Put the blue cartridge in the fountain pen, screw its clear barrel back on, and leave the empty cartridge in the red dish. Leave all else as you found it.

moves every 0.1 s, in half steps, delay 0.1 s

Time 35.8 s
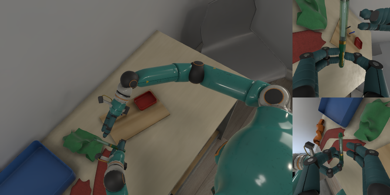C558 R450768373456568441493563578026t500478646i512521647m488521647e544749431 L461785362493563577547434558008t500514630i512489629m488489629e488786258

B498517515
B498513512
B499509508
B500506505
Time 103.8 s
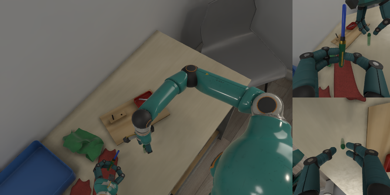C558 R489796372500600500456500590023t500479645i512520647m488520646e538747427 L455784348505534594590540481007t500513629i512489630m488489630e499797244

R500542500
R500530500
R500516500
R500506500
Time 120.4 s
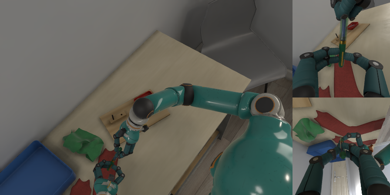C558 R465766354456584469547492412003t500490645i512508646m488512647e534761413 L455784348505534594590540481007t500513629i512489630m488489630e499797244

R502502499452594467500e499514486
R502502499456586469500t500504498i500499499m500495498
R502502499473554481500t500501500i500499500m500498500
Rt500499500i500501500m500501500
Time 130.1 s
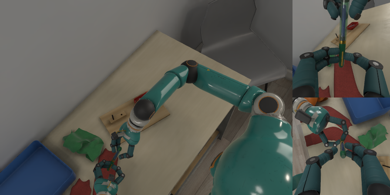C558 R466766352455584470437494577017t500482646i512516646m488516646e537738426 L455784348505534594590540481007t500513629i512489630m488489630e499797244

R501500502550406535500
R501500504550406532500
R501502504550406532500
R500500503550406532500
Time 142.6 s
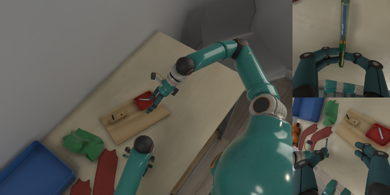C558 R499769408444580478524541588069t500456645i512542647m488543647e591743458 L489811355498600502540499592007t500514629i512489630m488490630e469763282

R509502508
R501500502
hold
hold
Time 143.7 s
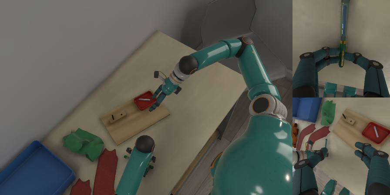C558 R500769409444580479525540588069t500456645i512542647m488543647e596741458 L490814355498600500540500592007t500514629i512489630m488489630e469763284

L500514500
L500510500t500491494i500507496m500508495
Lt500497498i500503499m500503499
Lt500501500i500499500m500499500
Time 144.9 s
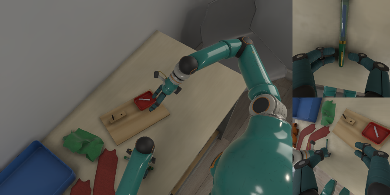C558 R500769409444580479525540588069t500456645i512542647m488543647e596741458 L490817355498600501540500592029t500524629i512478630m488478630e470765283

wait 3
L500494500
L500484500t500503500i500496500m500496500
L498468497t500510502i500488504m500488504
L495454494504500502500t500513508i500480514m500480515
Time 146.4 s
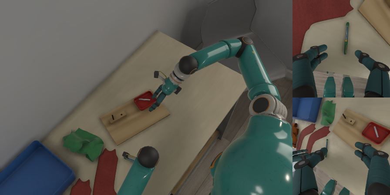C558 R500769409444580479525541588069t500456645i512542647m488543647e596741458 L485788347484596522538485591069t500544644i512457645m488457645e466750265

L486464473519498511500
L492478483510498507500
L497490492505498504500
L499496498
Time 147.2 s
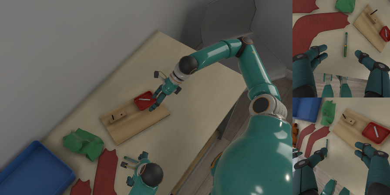C558 R500769409444580479525540588069t500456645i512542647m488543647e596741458 L481778340473588538538473589069t500544644i512457645m488457645e468746252

hold
hold
hold
hold
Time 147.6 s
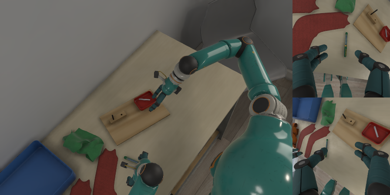C558 R500769409444580479525540588069t500456645i512542647m488543647e596741458 L481778340473588538538473589069t500544644i512457645m488457645e468746252

done
